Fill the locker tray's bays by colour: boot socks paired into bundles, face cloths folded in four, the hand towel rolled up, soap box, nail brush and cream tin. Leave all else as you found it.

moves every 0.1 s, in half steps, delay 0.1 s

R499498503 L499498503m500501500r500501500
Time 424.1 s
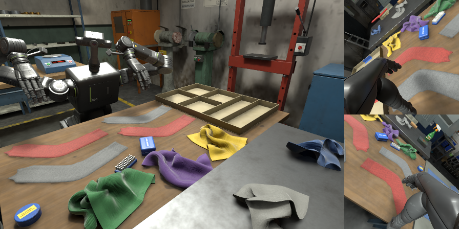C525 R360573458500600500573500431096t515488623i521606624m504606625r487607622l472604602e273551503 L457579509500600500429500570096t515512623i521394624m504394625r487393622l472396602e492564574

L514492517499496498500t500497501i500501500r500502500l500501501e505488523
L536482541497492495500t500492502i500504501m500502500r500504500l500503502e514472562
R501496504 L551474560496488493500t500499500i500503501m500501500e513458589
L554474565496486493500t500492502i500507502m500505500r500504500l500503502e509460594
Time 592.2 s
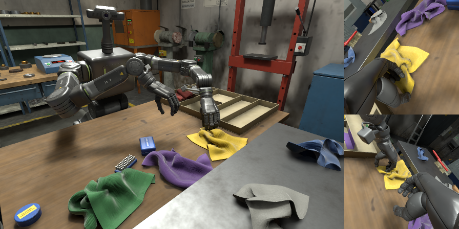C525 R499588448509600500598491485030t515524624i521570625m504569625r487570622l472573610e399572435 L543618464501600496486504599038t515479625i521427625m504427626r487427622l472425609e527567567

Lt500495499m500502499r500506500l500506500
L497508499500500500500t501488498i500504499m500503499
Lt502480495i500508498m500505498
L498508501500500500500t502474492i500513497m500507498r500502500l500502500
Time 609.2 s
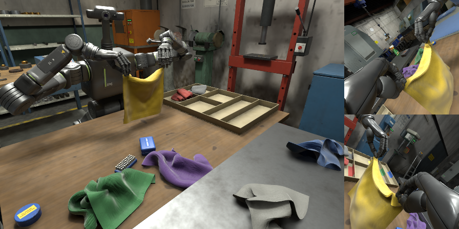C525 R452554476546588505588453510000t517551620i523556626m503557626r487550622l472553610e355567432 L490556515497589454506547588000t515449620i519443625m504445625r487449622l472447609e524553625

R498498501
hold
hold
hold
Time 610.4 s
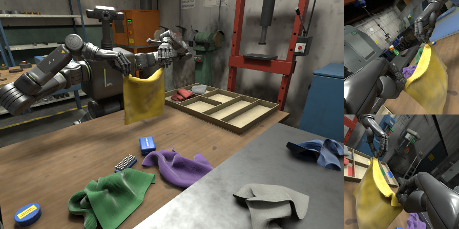C525 R452554475547588505588453510000t517551620i523556626m503557626r487550622l472553610e355567432 L490556515497589454506546588000t515449620i519443625m504445625r487449622l472447609e524553625

hold
hold
hold
hold
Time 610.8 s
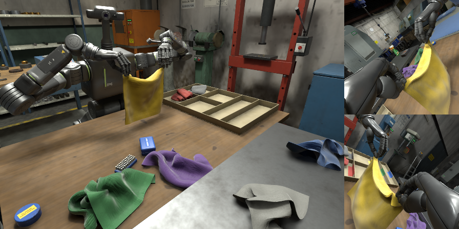C525 R452554475547588505588453510000t517551620i523556626m503557626r487550622l472553610e355567432 L490556515497589454506546588000t515449620i519443625m504445625r487449622l472447609e524553625

hold
hold
hold
hold
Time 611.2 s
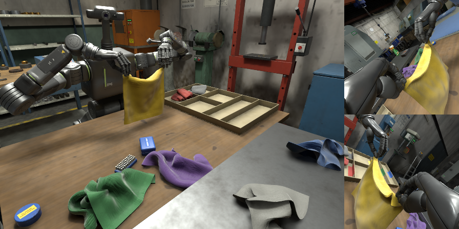C525 R452554475547588505588453510000t517551620i523556626m503557626r487550622l472553610e355567432 L490556515497589454506546588000t515449620i519443625m504445625r487449622l472447609e524553625

hold
hold
hold
hold
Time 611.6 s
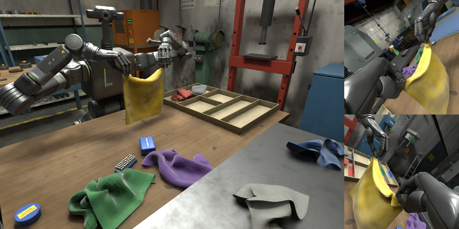C525 R452554475547588505588453510000t517551620i523556626m503557626r487550622l472553610e355567432 L490556515497589454506546588000t515449620i519443625m504445625r487449622l472447609e524553625

hold
hold
hold
hold
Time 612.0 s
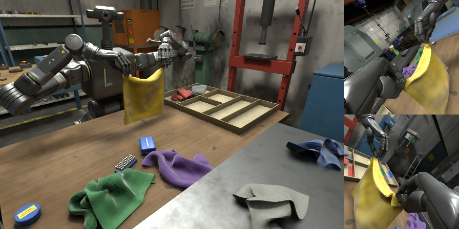C525 R452554475547588505588453510000t517551620i523556626m503557626r487550622l472553610e355567432 L490556515497589454506546588000t515449620i519443625m504445625r487449622l472447609e524553625

hold
hold
hold
hold
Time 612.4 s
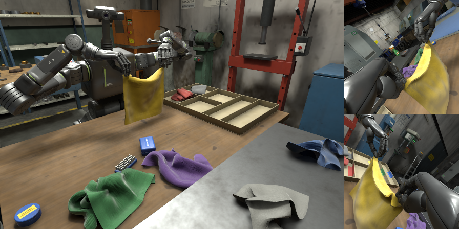C525 R452554475547588505588453510000t517551620i523556626m503557626r487550622l472553610e355567432 L490556515497589454506546588000t515449620i519443625m504445625r487449622l472447609e524553625

hold
hold
R503510505 L504496507
R505520508499500503500 L509494511502500499500
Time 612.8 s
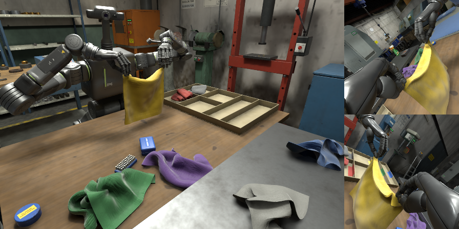C525 R452554475547588505588453510000t517551620i523556626m503557626r487550622l472553610e355567432 L490556515497589454507546588000t515449620i519443625m504445625r487449622l472447609e524553625

R507526510499500506500e506504498 L511496510503502498500e495494510
R508524509e507502500 L510498505504502499500
R511522502501500504500e509504499 L512504500504500499500
R515520493499500506500 L515508493506500498500
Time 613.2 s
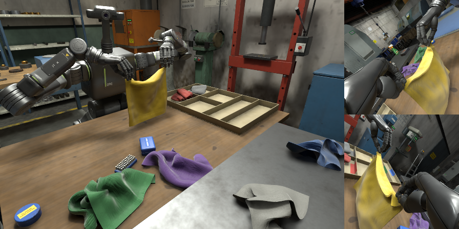C525 R454560477544590505589456511000t517551620i523556626m503557626r487550622l472553610e356568431 L493555516497590456507544589000t515449620i519443625m504445625r487449622l472447609e523552627

R517516486499500506500 L517512486506500498500
R518514484499500506500 L517514482507500500500
R517516482500500507500 L516516480507498500500
R518518484500500507500 L514518481506500498500
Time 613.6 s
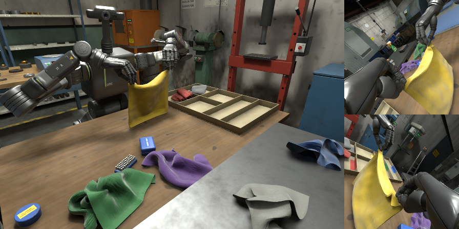C525 R457563475540591505591459511000t517551620i523556626m503557626r487550622l472553610e359569431 L496558514497591460508540591000t515449620i519443625m504445625r487449622l472447609e525552624

R518518484499500506500 L514518481506500498500
R518520484497500507500 L517520482506500498500
R518522484498500508500 L517522482507500500500
R519522481498500508500 L517526479507500500500
